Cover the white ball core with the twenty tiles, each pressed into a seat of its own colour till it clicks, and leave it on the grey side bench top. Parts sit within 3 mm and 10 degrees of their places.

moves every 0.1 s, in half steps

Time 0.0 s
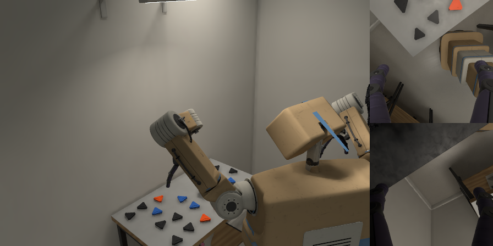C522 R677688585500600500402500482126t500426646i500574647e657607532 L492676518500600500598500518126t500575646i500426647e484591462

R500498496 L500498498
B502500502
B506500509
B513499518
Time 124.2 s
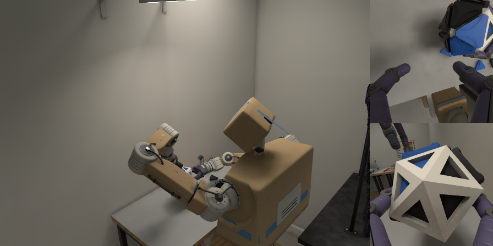C522 R487715589420496440441516579087t500449645i500552645e600710620 L475700560505595530578478558065t500541646i500460646e457628486

R526500541511500475500 L525606491493496513500
R531500550513500469500 L538602506493498513500e515534568
R532498556514502463500 L546600521493498513500
R532500556514502461500 L551594530493496513500
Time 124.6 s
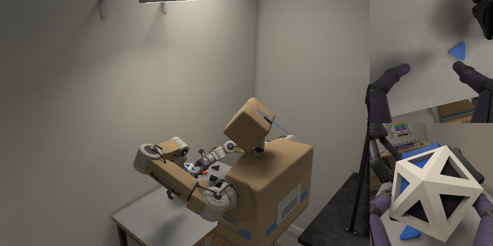C522 R493716600421520442446522581087t500449645i500552645e604700627 L482722562495597524578489561065t500541646i500460646e459636499

R532500554516502464500 L556586540493496513500
R530500554516502464500 L559582547493496513500
R527500547514502467500 L559570549495498513500
R524498541513502471500 L555558546497498512500
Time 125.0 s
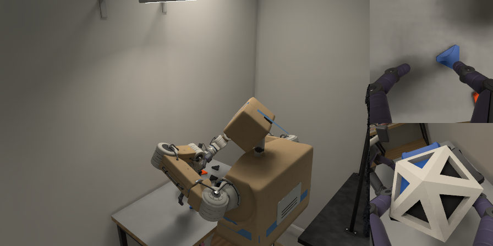C522 R499718612428545447453526585087t500449645i500552645e603688633 L494739572486597518578500563065t500541646i500460646e472646520

R517498528511502477500 L542540537499498508500
R510496517508502485500 L528524523500498504500
R505496507 L515510510
R502496500502500496500
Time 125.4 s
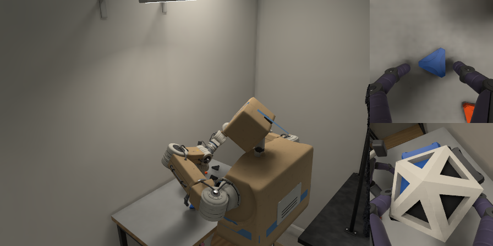C522 R501718616432554450457526586087t500449645i500552645e602682634 L499744577483597517577503564065t500541646i500460646e482651528

hold
hold
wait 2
R500494496
R501494494
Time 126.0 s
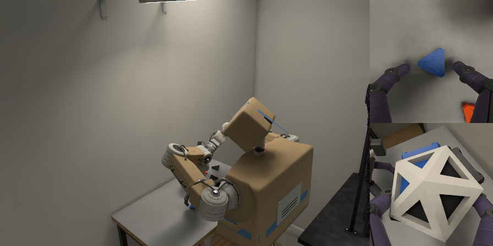C522 R501718616433554450457526586087t500449645i500552645e601682634 L499744577483597517577502564065t500541646i500460646e482651528

hold
R500496496
hold
hold
L498512498t500495500i500505500
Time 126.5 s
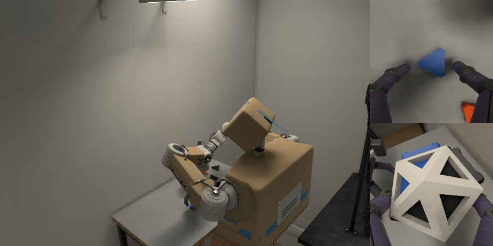C522 R501718616433554450457526586087t500449645i500552645e601682634 L499744577483597517577502564065t500541646i500460646e482651528

L498526498
L500528496t500495500i500505500
L500520496t500495500i500505500
L500510496i500505500
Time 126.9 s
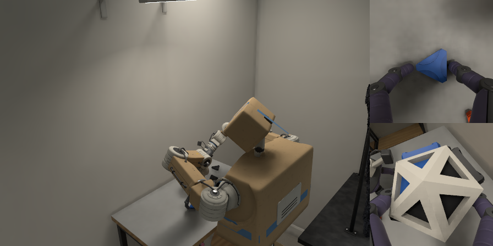C522 R501718616433554450457526586087t500449645i500552645e601682634 L499750577483597517577502564052t500534646i500466646e482654528

Lt500496500i500505500
Lt500496500i500504500
Lt500496500i500504500
Lt500499500i500503500
Lt500496499i500508498
L500494498t500493498i500513497
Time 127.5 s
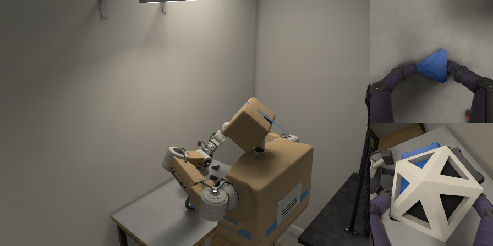C522 R501718616433554450457526586087t500449645i500552645e601682634 L499750577483597517577502564045t500531646i500469646e482655528

L500478498i500511498
L500458498500504498500t500493499
L498438500502514496500t500494499i500509498
L496422502503524494500i500508498
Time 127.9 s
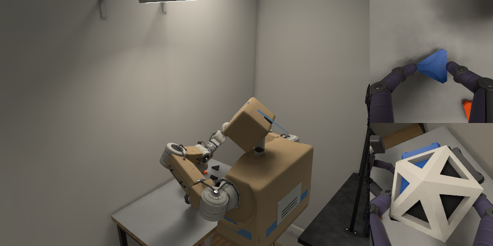C522 R501718616433554450457526586087t500449645i500552645e601682634 L499742578485597519579501561044t500531646i500470646e481650526

L495416506503530492500t500495499
L495416510505534492500
L495418513507536493500i500508499
L492418517507534493500
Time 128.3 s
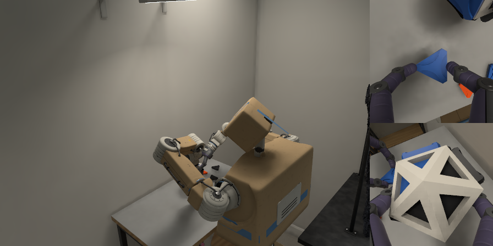C522 R501718615433554450457526586087t500449645i500552645e601682634 L497723581496597526593494537044t500531646i500470646e475639519

L490420521507534493500i500507499
L489420525509534493500
L491422529509534493500
L488424535511534495500
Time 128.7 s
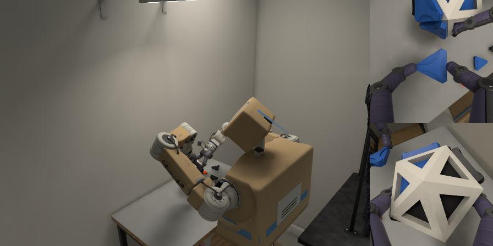C522 R501718616433554450457526586087t500449645i500552645e601682634 L495707587508595531598488512044t500531646i500470647e474632514

L488428539513534495500
L487432543513534495500
L488436551515534496500
L490448557515532496500
